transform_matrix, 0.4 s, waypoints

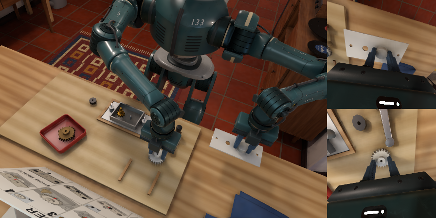R 495 105 42, 0 0 -100, 3 100 0, 33. L 394 344 111, 0 0 -100, -1 100 0, 30. Base. Camera 875 207 737, -62 -17 -77, -39 91 11
right matrix: -0.999 0.035 0.005 0.495 0.035 0.999 -0.001 0.105 -0.005 -0.001 -1.000 0.042; gripper: 0.033
left matrix: -1.000 -0.007 0.003 0.394 -0.007 1.000 0.000 0.344 -0.003 0.000 -1.000 0.111; gripper: 0.030
base: 0.000 0.000 0.000

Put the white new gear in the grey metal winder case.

right matrix: -0.999 0.035 0.005 0.495 0.035 0.999 0.000 0.104 -0.005 0.000 -1.000 0.037
left matrix: -1.000 -0.008 0.003 0.394 -0.008 1.000 -0.001 0.344 -0.003 -0.001 -1.000 0.112; gripper: 0.000
